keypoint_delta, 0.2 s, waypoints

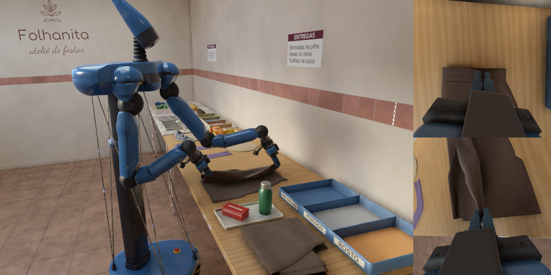R -9 605 1431, 42 79 45, 26 37 -89, 9. L 394 641 1621, 44 90 4, 11 0 -99, 8. Base. Camera 720, -1 28 96, 100 4 0

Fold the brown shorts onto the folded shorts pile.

R496499511500502496498499504 L496501510499500504500499495 B506491502
